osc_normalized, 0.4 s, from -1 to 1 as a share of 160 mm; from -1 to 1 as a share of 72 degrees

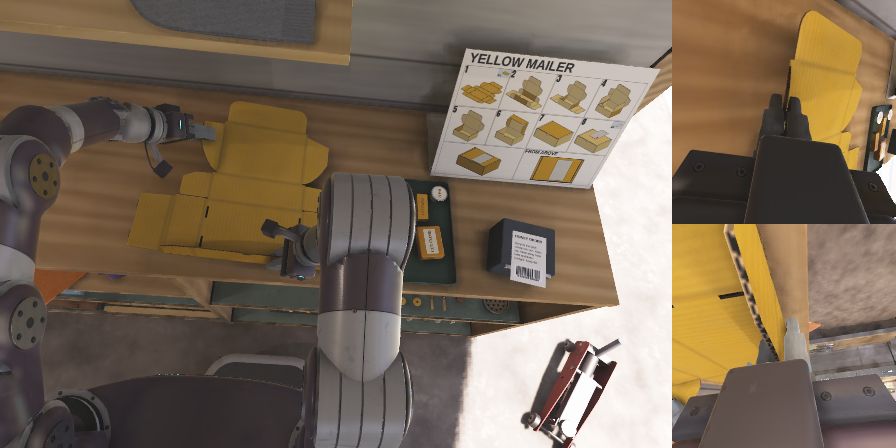R 382 -60 49, 0 54 -84, -100 0 0, 7. L 654 119 89, 42 -55 -72, -12 -82 55, 7. Base. Camera 160 -134 844, 37 -6 -93, 5 -100 8

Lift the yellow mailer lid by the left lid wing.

[0.006, 0.037, -0.153, -0.108, -0.002, 0.002, 0.87, -0.271, 0.015, 0.190, 0.079, -0.100, -0.151, 0.85, 0.000, 0.000, 0.000]
